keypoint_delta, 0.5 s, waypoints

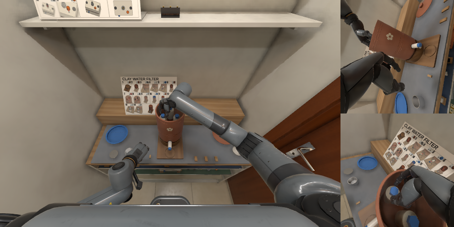R -41 537 446, -16 95 -28, -51 16 84, 17, tips 17 23 123, 26 69 125, 6 44 75, -13 41 66. L -165 622 238, -30 89 34, -58 11 -81, 20, tips 17 -21 124, 26 -72 125, 6 -44 74, -13 -40 66. Base. Head 0 50. Camera 875, 0 77 64, 100 0 0

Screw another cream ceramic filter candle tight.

R500501500497502506503500495t500502500i499494500m500500500r500500499 L500500500497501497503500504t500501500i500499500m500500500r500499499 B500500500 E501500
